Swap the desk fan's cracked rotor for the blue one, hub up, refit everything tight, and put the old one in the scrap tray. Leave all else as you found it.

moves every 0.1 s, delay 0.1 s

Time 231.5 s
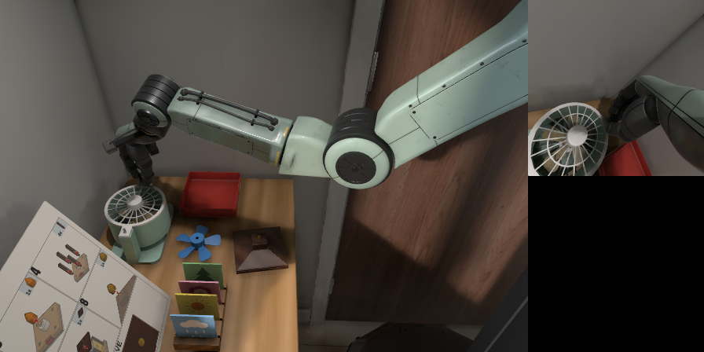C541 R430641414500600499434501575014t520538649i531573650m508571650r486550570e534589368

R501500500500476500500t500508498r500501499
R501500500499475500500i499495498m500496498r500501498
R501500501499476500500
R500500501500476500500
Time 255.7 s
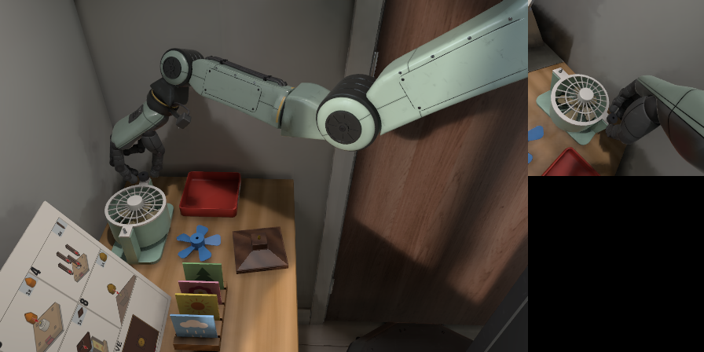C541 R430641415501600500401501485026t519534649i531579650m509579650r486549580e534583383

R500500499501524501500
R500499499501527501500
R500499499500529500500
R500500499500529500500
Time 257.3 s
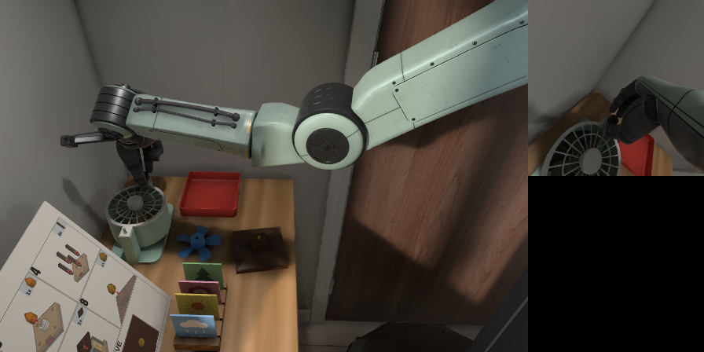C541 R429640413498600500491500600026t519534649i531579650m509579650r486549580e520576365

hold
hold
R501500500499500500500t500502500i500498500m500498500
Rt500505500i500495500m500495500
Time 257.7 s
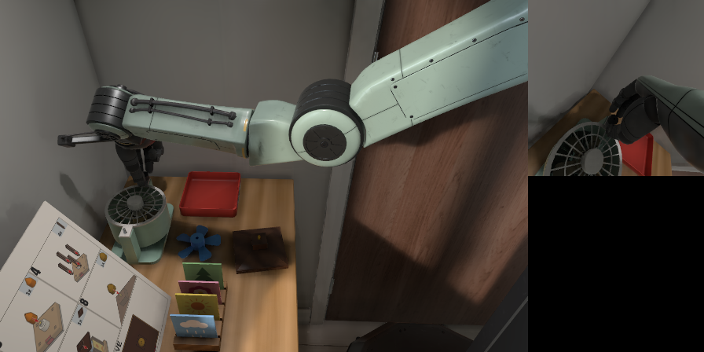C541 R429640413499600500492500600026t519534649i531579650m509579650r486549580e520576365

Ri500495500
Rt500505500i500495500m500495500
Rt500499500i500495500m500495500
Rt500499500i500499500m500495500
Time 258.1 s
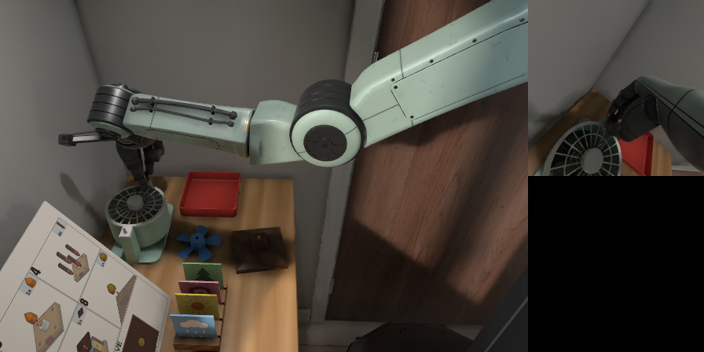C541 R429640413499600499492501600016t519538649i531574650m509573650r486549580e520576365

Rt501504499i499498499m499499499r500500499
Rt501509498i499497499m499499499r500500497
Rt501507498i500498499m500500499r500500496
R500500499500496500500m500499499
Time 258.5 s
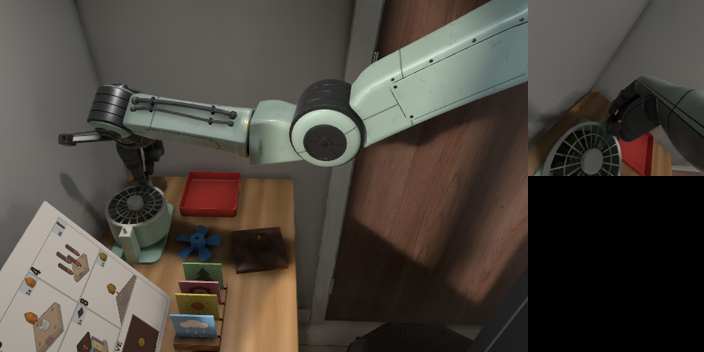C541 R429640413499600499492501600015t519539649i531573650m508573650r486549577e520576365

R500500500500491500500i500497499m500498499r500500497
R500500500500487500500i499496499r500500497
R500500500500484500500t500505499r500501497
R500500500500482500500
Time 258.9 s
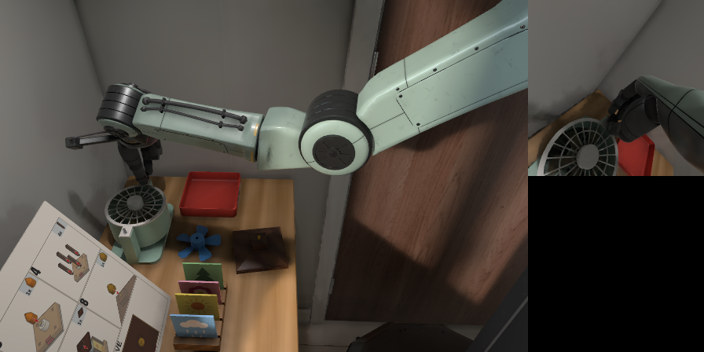C541 R429640413499600499477501597015t520539648i531574650m508573649r486549574e524580365

R501500500500480500500r500501498
R501500500500478500500
R501500500500477500500t500506499i499495499m500498499r500501498
R501500500500476501500r500501498
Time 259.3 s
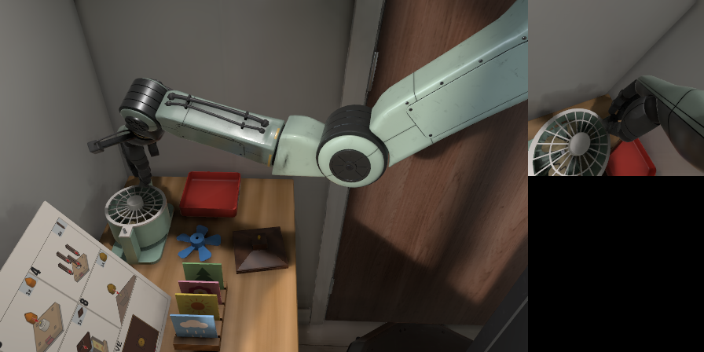C541 R430640413500600499447501585015t520539648i531574650m508573650r486550571e531587366

R500500500500475501500
R501500500499475500500
R501500500499475500500
R500501500500475500500
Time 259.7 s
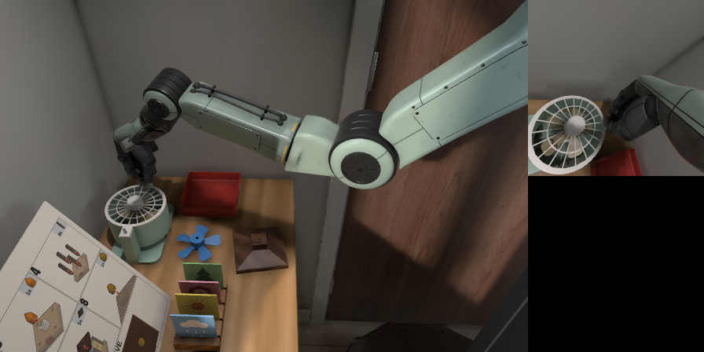C541 R430640413500600499419501559015t520540649i531574651m508573649r486551570e536591369

R501500500500475500500
R501500500500475500500
R500501500500476500500
R500500500500478500500
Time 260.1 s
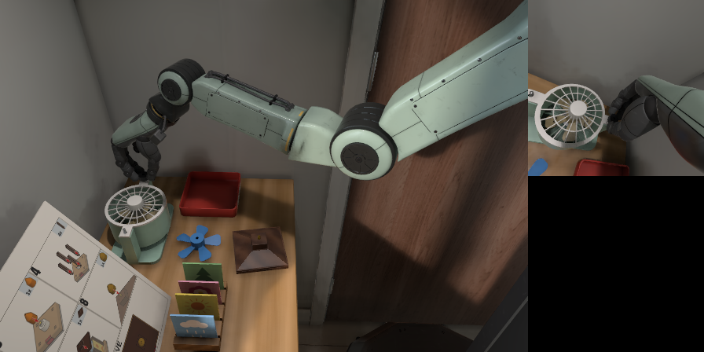C541 R431640414501600500403500524014t519539649i531574651m508573649r486551570e538590374

R501500500500480500500
R501500500500482500500
R500500500499483500500
R500500500499486500500
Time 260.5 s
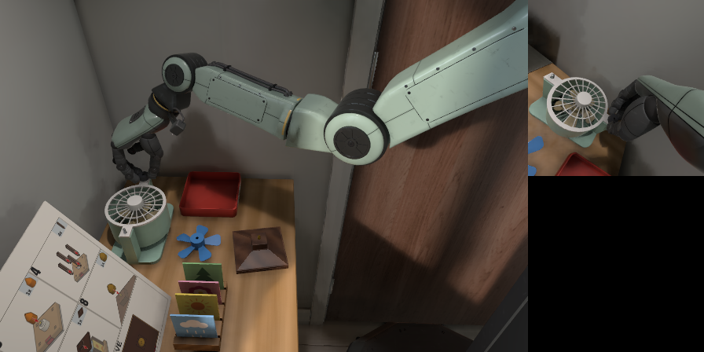C541 R431640414500600501400500494014t519539649i531574650m508573649r486551570e536587379

R501500500500489500500
R501500500500494500500
hold
Rt499506498r500500499
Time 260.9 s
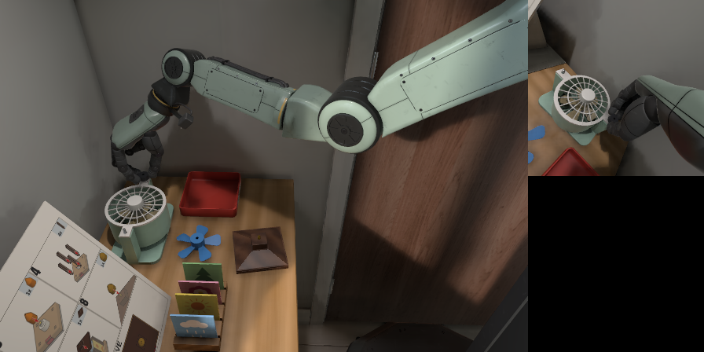C541 R431640414500600501402500480014t519539649i531574650m508573649r486551570e534584383

hold
Rt500504499i500496499
Rt500501500i500499500m500499500r500500501
Rt501500500i500501500m500501500r500500501
Rt501499500
Ri500501500m500501500
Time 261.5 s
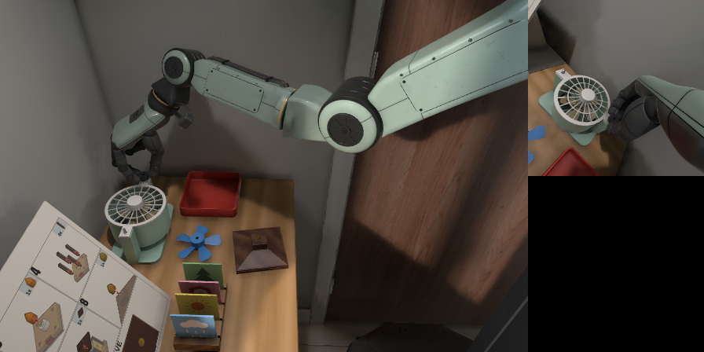C541 R431640414500600501402500481017t519539649i531575651m508574650r486551570e534584383

Rt500498500i500501500m500501500
Rt500497500i499503500m500503500
Rt500496500i499505500m500505500r500499503
Ri500503499r500498506
Rm500501500r500499506
Rr500499506
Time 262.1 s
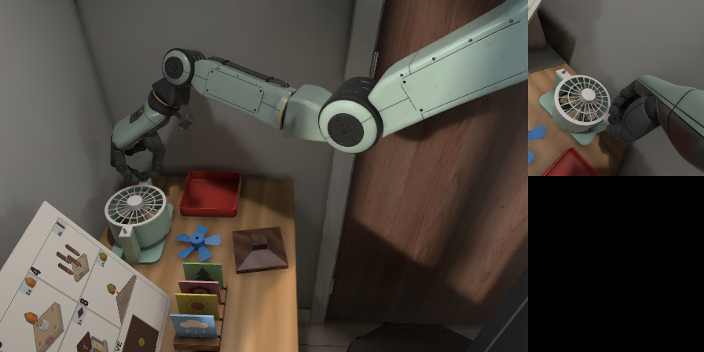C541 R431640414500600501402500481026t519534649i530579650m508579650r486550573e534584383

hold
Ri500499500r500499503
hold
hold
R500500499500507500500
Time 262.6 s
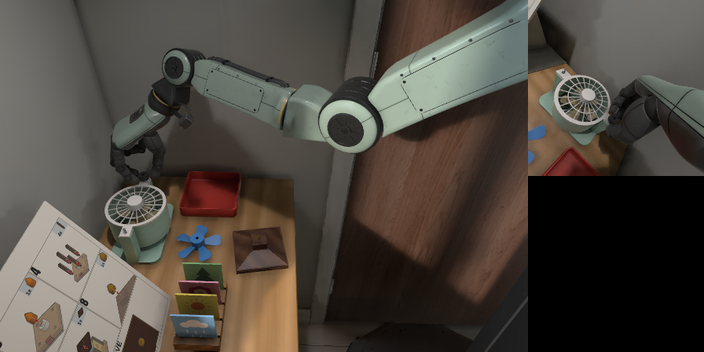C541 R431640414500600501402500481025t519534649i531579650m508578650r486548579e534584383

R500500499500515500500
R500501499500520500500
R499500500500524500500
R499500499500527501500
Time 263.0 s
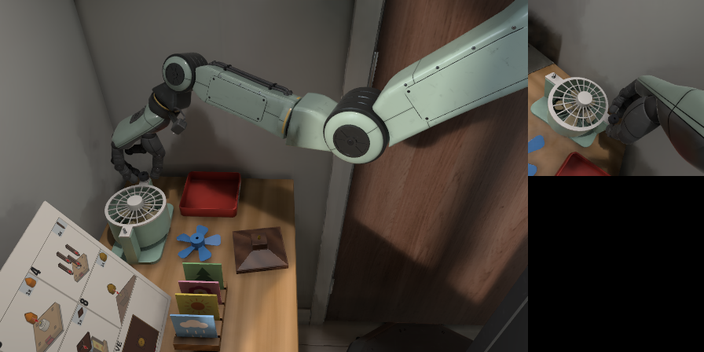C541 R431640414500600500400500500025t519534649i531578650m508578650r486548580e536587379

R499500500501528501500
R500500499501529500500
R499500499500529500500
R500501500500529500500
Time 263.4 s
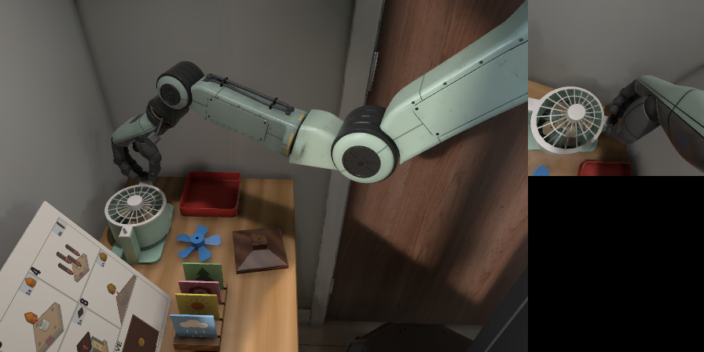C541 R430640414499600500409499542025t519534649i531578650m508578650r486548580e538591372

R500500500501530500500
R500500499501530500500
R499500499501531500500
R499500500500531500500
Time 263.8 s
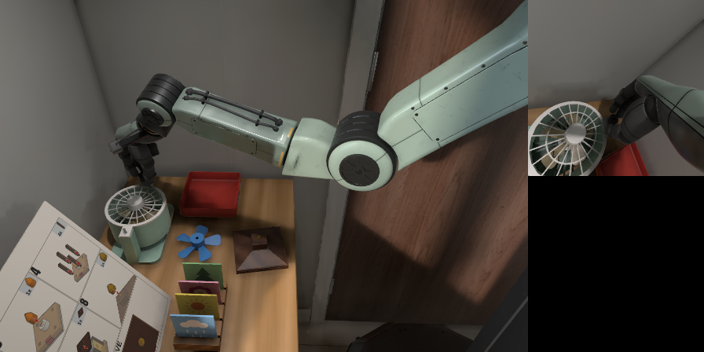C541 R430640413498600500442499581025t519534649i531578650m508578650r486548580e532588366

R499500500500529500500
R499500500500526499500
R499500499499522499500
R500500500499516499500
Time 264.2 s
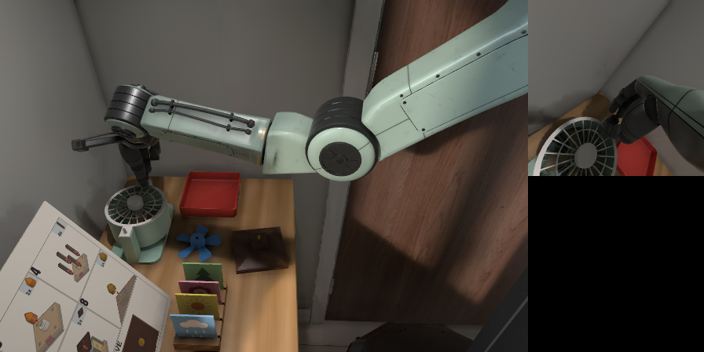C541 R429640413498600500481500598025t519534649i531578650m508578650r486548580e522579365

R501500500499508499500
hold
hold
hold
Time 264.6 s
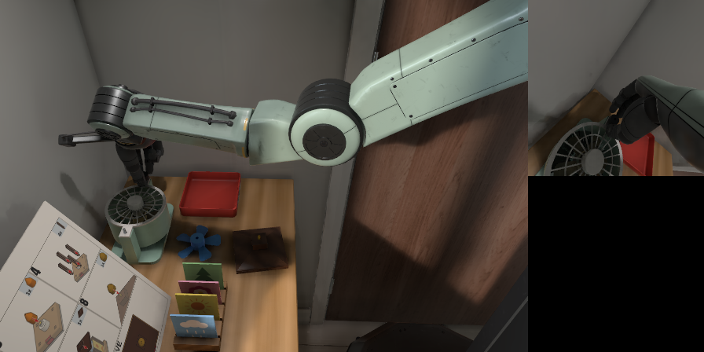C541 R429640413498600499492501600025t519534649i531578650m508578650r486548580e520576365

R501500499t500502500i500499500m500498500
R502500499t500505500i500496500m500495500
Ri500496500
Rt500505500i500496500m500495500
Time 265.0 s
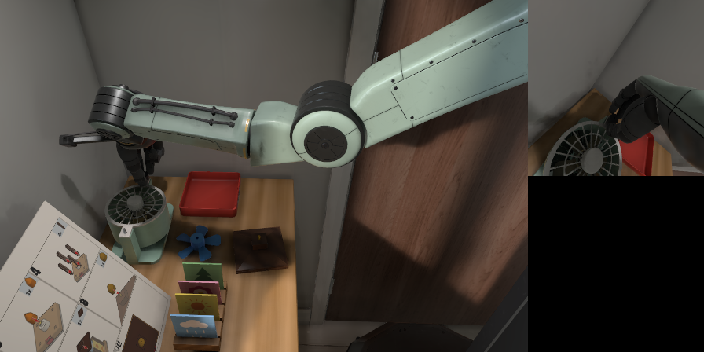C541 R429640413499600499491501600019t519537649i531576650m508575650r486548580e520576365

Rt500499500i500495500m500495500
Rt500499500i500501500m500495500
Rt501504499i500499499m500499499
Rt501509498i499498499r500500497
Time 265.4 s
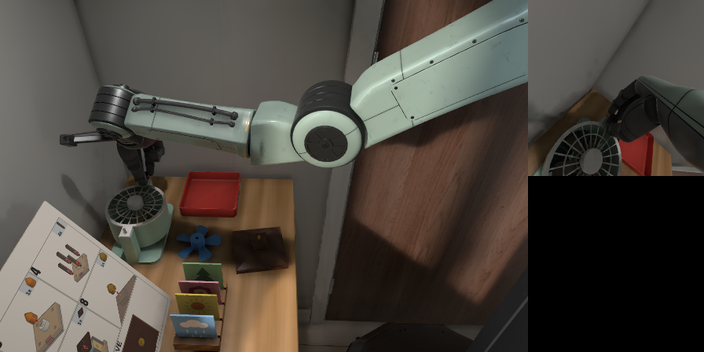C541 R429640413499600499491501600017t519537649i531574650m508571650r486548580e520576365

Rt501507499i500498500
Rt500504499r500500496
R500500501500498500500t500504499m500498499r500500497
R500500501500494500500r500501497
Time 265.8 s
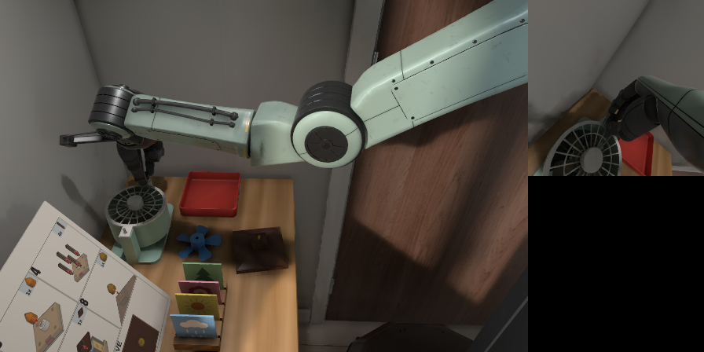C541 R429640413499600499491501600015t519539649i531574650m508573650r486548576e520576365

R500500500500489500500t501505499i499498499r500501497
R500500500500485500500
R500500500500483500500r500501498
R500500500500482501500i500497499
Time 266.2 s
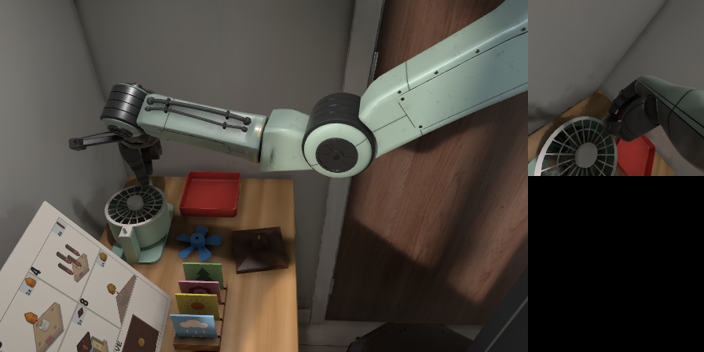C541 R430640413499600499473501596015t520539649i531574650m508572649r486549572e525581365

R500500500500480501500
R500500500500478500500t500505498
R500500500500476500500t500506498m500498499r500501499
R500500500500475501500i499496499r500501498
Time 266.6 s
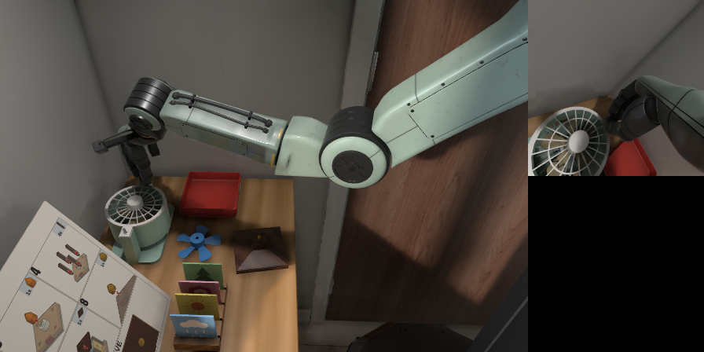C541 R430640413500600499443501582015t520539648i531574650m508572649r486550571e532588366

R500500500500475501500
R500500500500475500500
R501500500500475500500
R501500500500475500500
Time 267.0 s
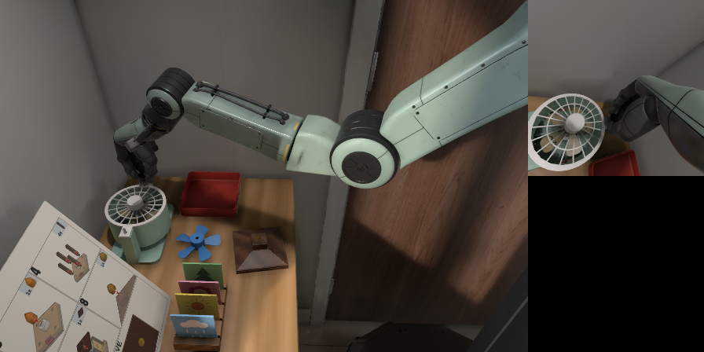C541 R430640414500600499416500555015t520539648i531574650m508572649r486551570e537591370

R500500500500475500500
R500500500500476500500
R501500500499478500500
R501500500499479500500
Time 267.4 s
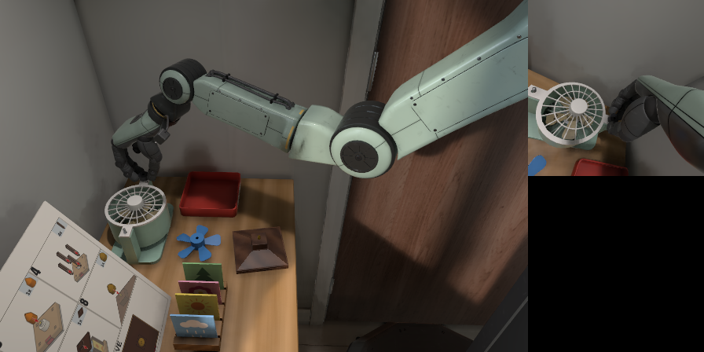C541 R431640414500600500402500520015t519540648i531574650m508573649r486551570e538590375

R500500500500480500500
R501500500500482500500
R501500499500485500500
R500500500500488500500
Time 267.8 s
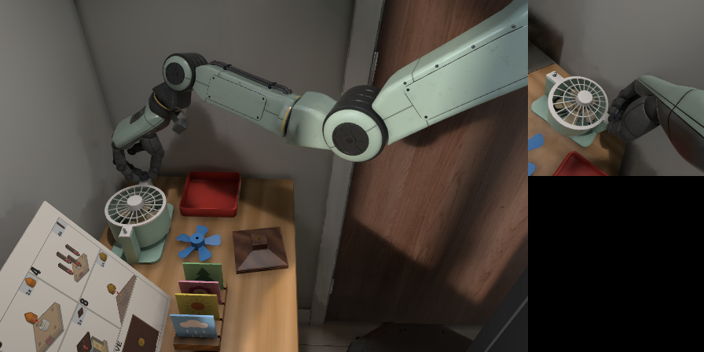C541 R431641414500600500400500491015t519540648i531574650m508573649r486551570e536586380

R500499500500492500500
hold
R501500499500499500500
hold
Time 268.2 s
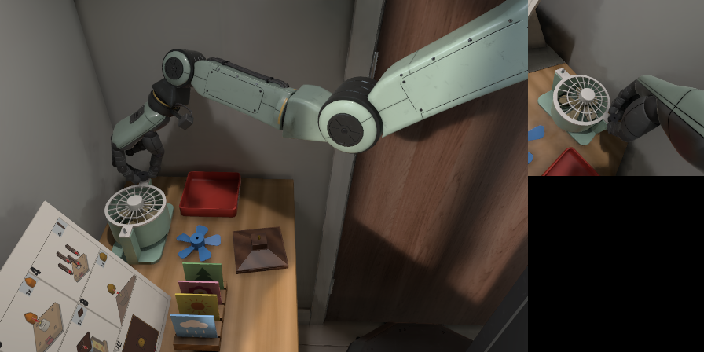C541 R431640415500600501402500481015t519540648i531574650m508573649r486551570e534584383

hold
Rt500502500i500498500m500499500
Rt501500500i500499500m500499500
Rt500499500i500501500m500501500
R500500500
Rt500499500i500501500m500501500
Rt500499500i500501500m500502500
Rt500497500i500503500m500504500
hold
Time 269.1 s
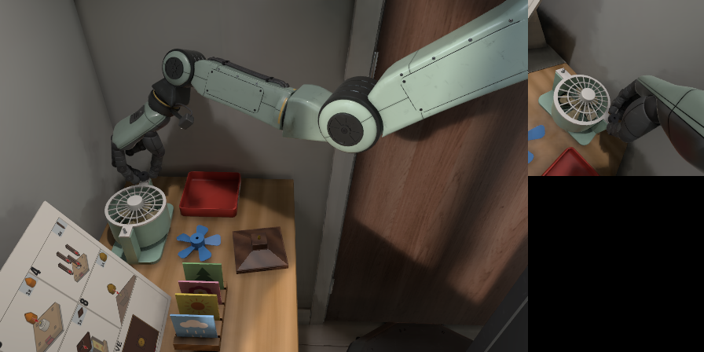C541 R431640415500600501402500480018t519538648i531576650m508575650r486551570e534583383

Rt500497500r500499504
Rm500501500r500499506
Rr500498508
hold
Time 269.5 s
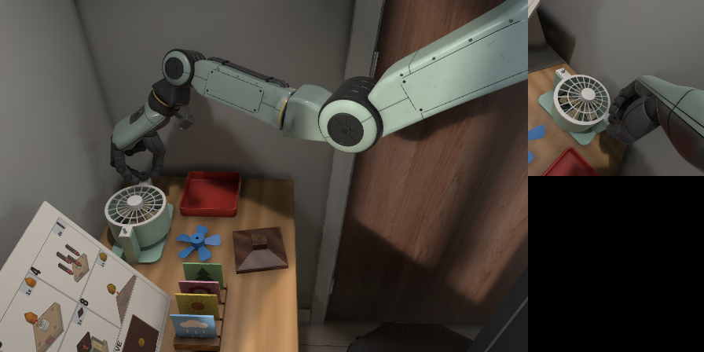C541 R431640415500600501402500480025t519534648i531579650m508578650r486550573e534583383

Rr500499504
hold
hold
R500500499500507500500
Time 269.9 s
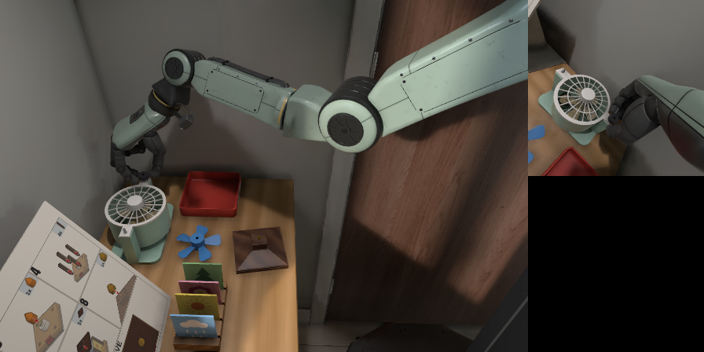C541 R431640415500600501402500481025t519534648i531579650m508578650r486548579e534583383

R500500499500515500500
R501501499499520500500
R500500500500524501500
R500500499500527501500
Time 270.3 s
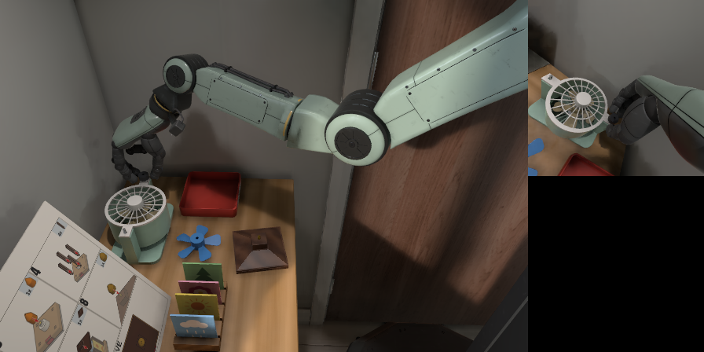C541 R431640414500600500400500505025t519534648i531579650m508578650r486548580e536587379

R499499499500529500500
R499500499500529500500
R500500500501529500500
R500501500501529500500
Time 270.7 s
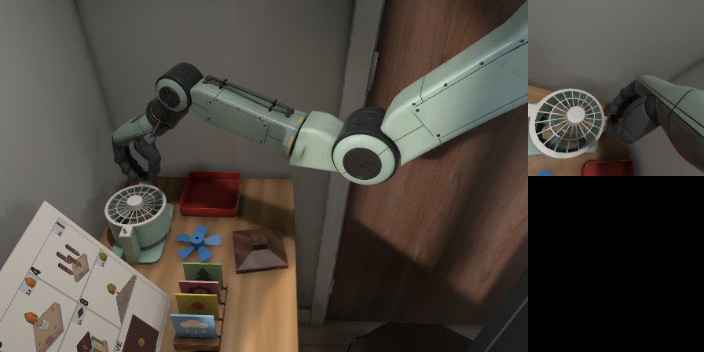C541 R430640414499600499412499547025t519534648i531579650m508578650r486548580e538591372

R499500500501530500500
R500500500500530500500
R500500499500531500500
R500499499500531500500
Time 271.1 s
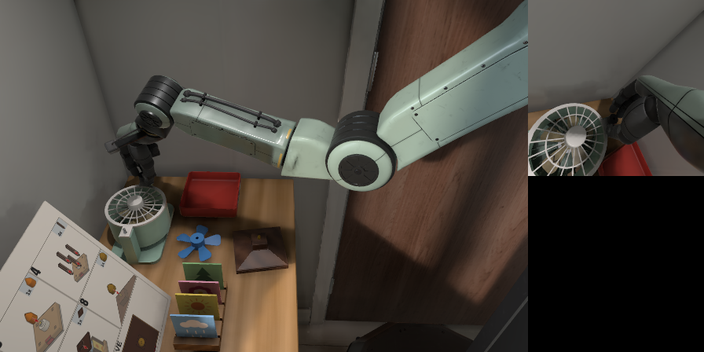C541 R430641414498600499442499581025t519534648i531579650m508578650r486548580e535590367

R499499499501529500500
R499499500501526499500
R499499500499522498500
R500500500498516498500
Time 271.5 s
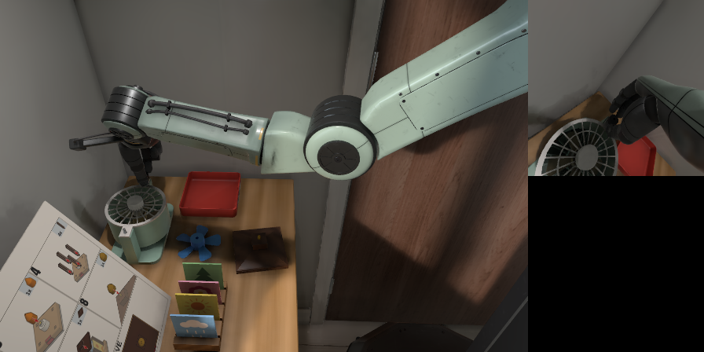C541 R429640414497600500481499598025t519534648i531579650m508578650r486548580e525582365

R501500499499508499500
hold
R500499500
R500500500500500500500
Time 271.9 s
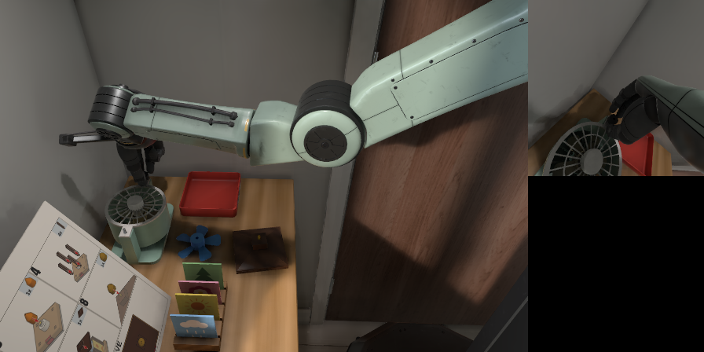C541 R429640413498600499492501600025t519534648i531579650m508578650r486548580e520576365

hold
R500500500t500501500i500497500m500498500
Rt500504500i500494500m500495500
Ri500494500
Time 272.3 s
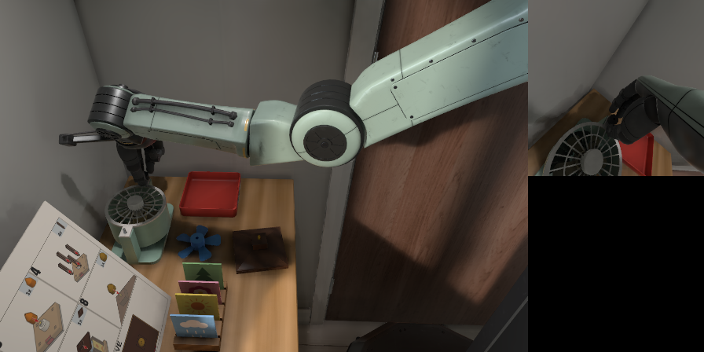C541 R429640414498600499492501600023t519535648i531577650m508577650r486548580e520576365

R500500500t500504500i500494500m500495500
Rt500499500i500494500m500495500
Ri500499499m500495500
Rt501503499i499497499m500500499
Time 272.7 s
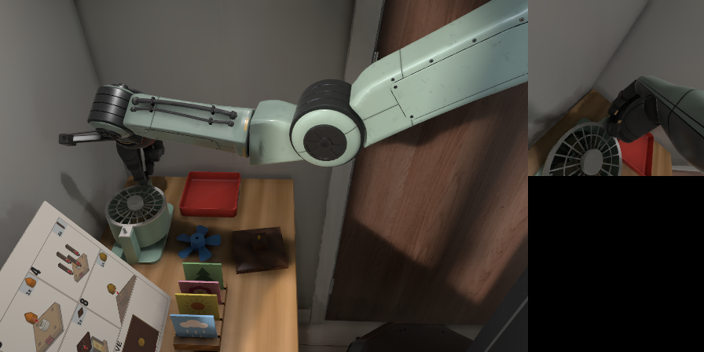C541 R429640414498600499492501600016t519536649i531571651m508572650r486548580e520576365

Rt501508499i499497499m500500499r500500497
Rt501507499
Rt500505499i500497499r500500496
Rr500501497
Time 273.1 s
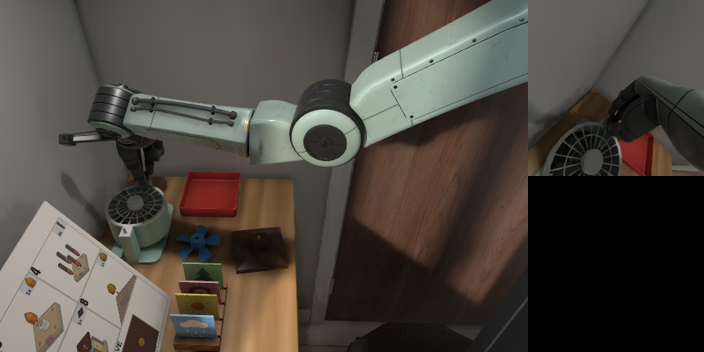C541 R429640413498600499492501600015t519537649i531572651m508572650r486548577e520576365

Rr500501497
hold
R500500500500499500500
R500500500500495500500
R500500500500490500500
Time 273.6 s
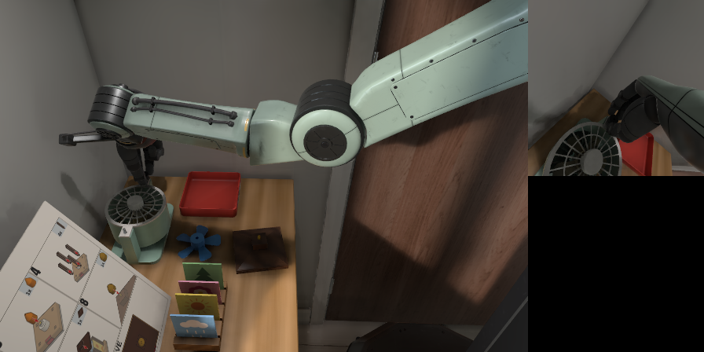C541 R429640414498600499492501600015t519537649i531572650m508572650r486549573e520576365

R500500500500487500500r500500499
R500500500500484500500m500498499
R500500500500482500500t501505499
R500500500500480500500
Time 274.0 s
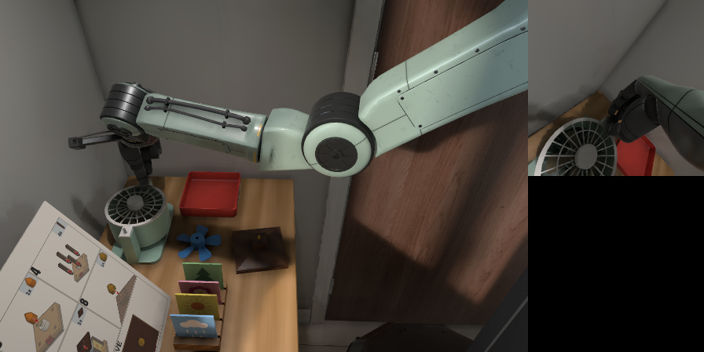C541 R429640414499600499473501596015t519537649i531572650m508572650r486549573e526582365

R501500500500478500500i499496499r500501499
R501500500500477501500
R500500501500476501500
R500500501500475500500
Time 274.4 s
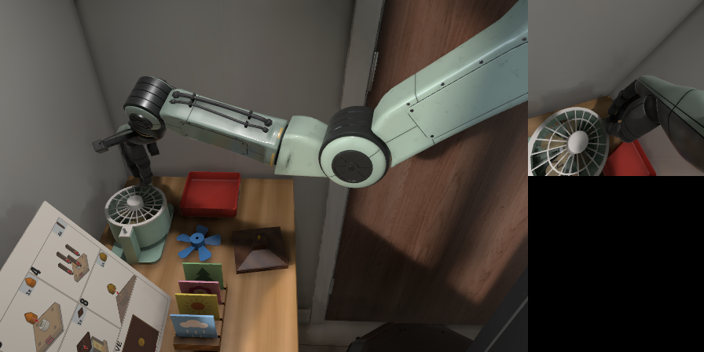C541 R430640414499600499443500582015t520537649i531572650m508572649r486550572e533588367

R501500501500475500500
R501501500500475500500
R500501501499475500500
R501500501499475500500
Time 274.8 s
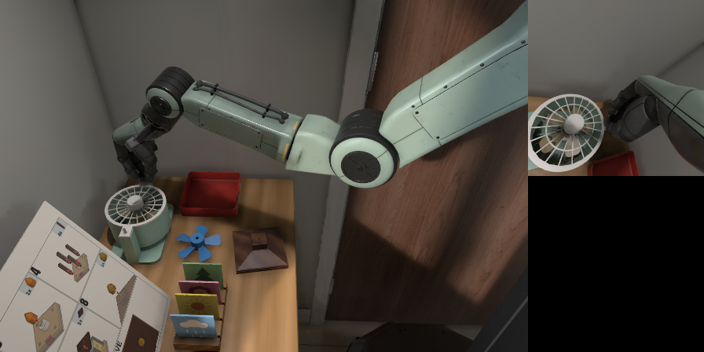C541 R430640414500600500416500554015t520537649i531572651m508572649r486550572e537591371

R501500500500476500500
R500501501500477500500
R500500501500478500500
R501500501500479500500
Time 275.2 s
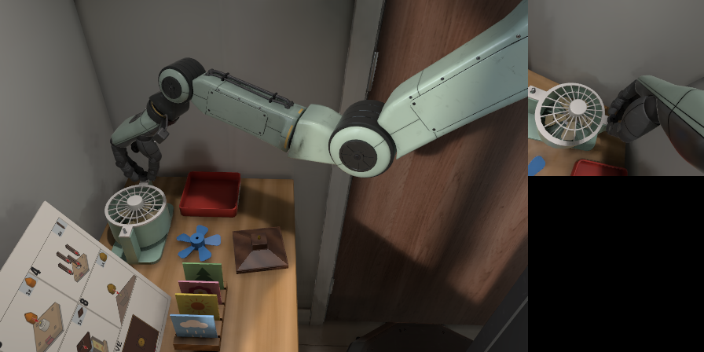C541 R430640414500600500402500519015t520537649i531572651m508572649r486550572e537589376

R501501501499481500500
R500500501499484499500
R501500500500487499500
R501500501500490500500
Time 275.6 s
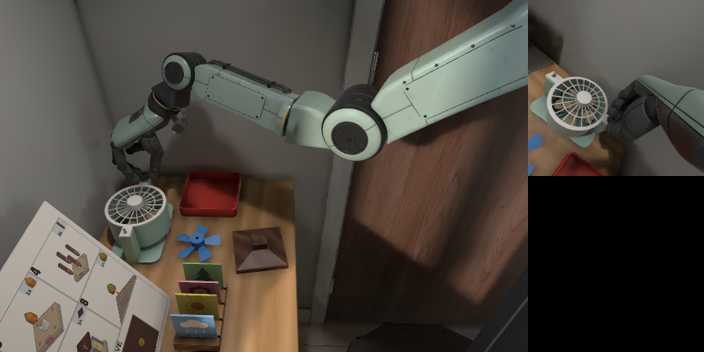C541 R430640415500600501400500490015t520537649i531572651m508572649r486550572e535585381

R501500501499494500500
hold
Rt499505499m500499500r500500499
hold
